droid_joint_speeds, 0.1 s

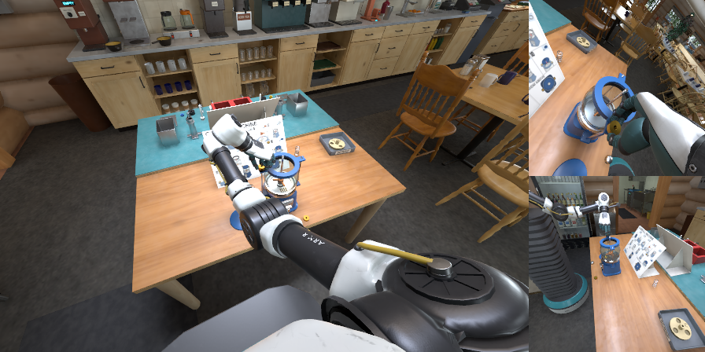R joints 46 -9 53 -43 -108 98, 564 -255 289, 1 0 -100, -21 -98 0, 18, tips 15 29 124, 24 62 125, 6 63 125, -10 42 56, -22 42 51. Torso joints 459. Base. Head -25 48. Camera 64 -35 839, 61 -28 -74, -42 -91 0

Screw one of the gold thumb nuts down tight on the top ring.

[0.10, 0.01, -0.19, 0.05, -0.07, 0.12, 0.97, 0.000, 0.000, 0.000, 0.000, 0.000, 0.000, 0.000, 0.000, 0.000, 0.000, 0.000, 0.000, 0.000, 0.000, 0.000, 0.000, 0.000, 0.000, 0.00, 0.00, 0.00]
